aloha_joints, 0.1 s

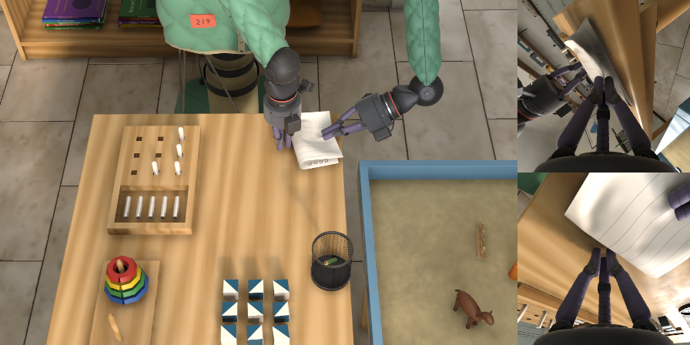R joints -29 65 23 55 -23 50 50, 558 163 15, 0 0 -100, 8 100 0, 11. L joints 37 49 26 64 43 69 -55, 543 267 24, 16 -88 -44, -8 43 -90, 4. Torso joints 180. Camera 1702 172 1357, -62 -4 -79, -2 100 -3
[0.645, 0.857, 0.452, 1.111, 0.755, 1.205, -0.958, 0.04, -0.506, 1.133, 0.394, 0.954, -0.400, 0.873, 0.881, 0.10, 0.180]

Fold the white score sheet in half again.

[0.653, 0.859, 0.460, 1.115, 0.765, 1.193, -0.970, 0.00, -0.506, 1.133, 0.395, 0.954, -0.400, 0.872, 0.881, 0.10, 0.180]
